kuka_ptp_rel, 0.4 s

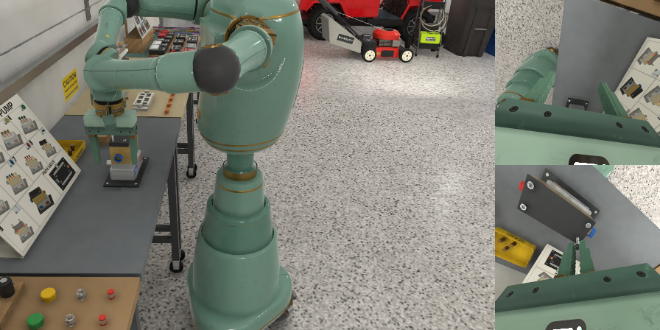R joints 102 -4 -114 81 -99 80 -157, 418 65 1038, -1 0 -100, -57 82 0, 9. L joints 107 67 -113 116 -118 93 -82, 398 328 1070, 0 0 -100, 98 -21 0, 77. Torso joints 436. Base. Camera 331 1276 1567, -24 -84 -49, -97 25 4

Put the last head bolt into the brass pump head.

R: PTP_REL {A1 -1.13, A2 -0.27, A3 -0.65, A4 -0.63, A5 -0.46, A6 -0.88, A7 0.23}
R: GRIP(0.0)
